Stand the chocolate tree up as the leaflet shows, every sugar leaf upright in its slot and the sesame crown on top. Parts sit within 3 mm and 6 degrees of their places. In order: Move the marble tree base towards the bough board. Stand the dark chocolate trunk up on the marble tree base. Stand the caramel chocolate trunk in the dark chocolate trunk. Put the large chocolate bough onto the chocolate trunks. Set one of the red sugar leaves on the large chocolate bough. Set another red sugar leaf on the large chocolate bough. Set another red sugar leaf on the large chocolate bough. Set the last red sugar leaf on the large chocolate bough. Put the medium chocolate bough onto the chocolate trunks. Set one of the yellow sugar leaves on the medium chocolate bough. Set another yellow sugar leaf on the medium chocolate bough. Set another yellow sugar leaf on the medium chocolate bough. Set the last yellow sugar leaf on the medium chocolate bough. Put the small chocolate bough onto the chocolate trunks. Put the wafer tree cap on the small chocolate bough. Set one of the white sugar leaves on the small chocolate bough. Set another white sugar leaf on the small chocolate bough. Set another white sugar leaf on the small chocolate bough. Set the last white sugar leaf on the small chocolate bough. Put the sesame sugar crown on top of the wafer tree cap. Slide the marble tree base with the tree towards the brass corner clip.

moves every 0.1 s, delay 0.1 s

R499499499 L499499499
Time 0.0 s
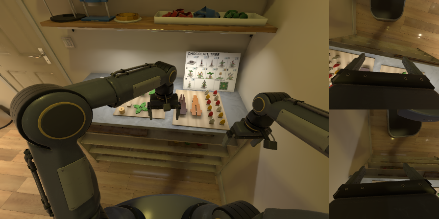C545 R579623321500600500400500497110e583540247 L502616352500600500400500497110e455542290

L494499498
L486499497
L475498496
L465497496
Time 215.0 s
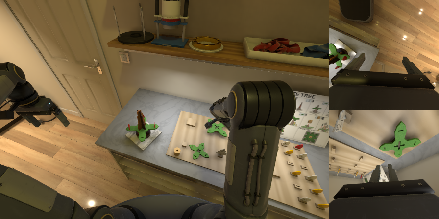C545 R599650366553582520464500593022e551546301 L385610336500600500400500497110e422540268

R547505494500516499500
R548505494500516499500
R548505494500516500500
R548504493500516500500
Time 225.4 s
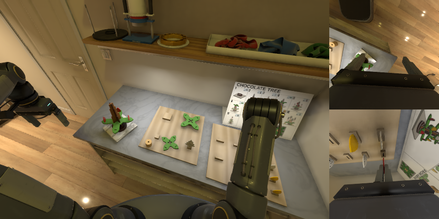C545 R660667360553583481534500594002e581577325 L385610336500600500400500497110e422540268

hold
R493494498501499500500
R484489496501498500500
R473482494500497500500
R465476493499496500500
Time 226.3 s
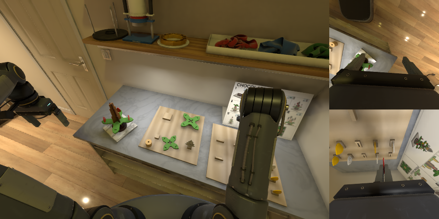C545 R639654356555583487524500597002e565558314 L385610336500600500400500497110e422540268

R460483492499496500500
R456490492499497500500
R456492492500497500500
R456492493500496500500e482486481
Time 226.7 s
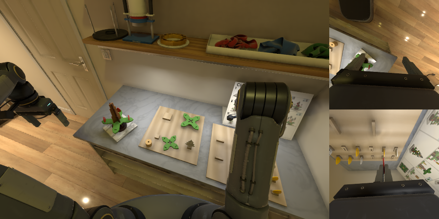C545 R621648353556582490518500598002e555550306 L385610336500600500400500497110e422540268

R455491492500496500500
R455492492500497500500
R456493492500497500500
R456493492499497500500
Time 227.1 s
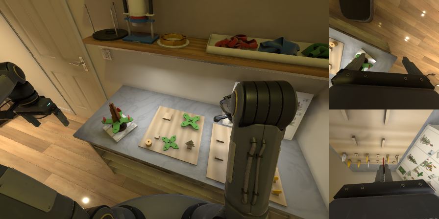C545 R602644350556582494513499599002e547544297 L385610336500600500400500497110e422540268

R456493491499497501500
R454493490500496501500
R455492490500496500500
R456492491500497500500
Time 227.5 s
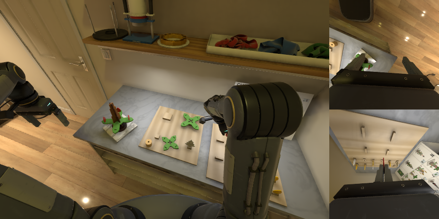C545 R583641347557582497507499600002e541541289 L385610336500600500400500497110e422540268

R456493492500497500500
R456493492500497500500
R456494492499497501500
R455494492499496501500
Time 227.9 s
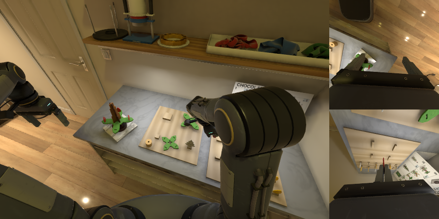C545 R563638343557582499502499600002e534540283 L385610336500600500400500497110e422540268

R456493492500496500500
R456493492500496500500
R456493491500497500500
R457492491500497500500
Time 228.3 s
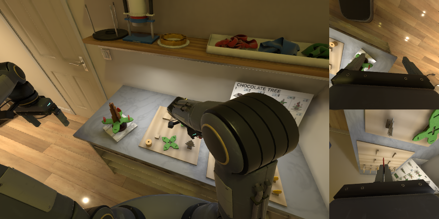C545 R547636341557582502497500600002e530540279 L385610336500600500400500497110e422540269

R456491491500497500500
R458492492500496501500
R468495493
R482497495500499500500
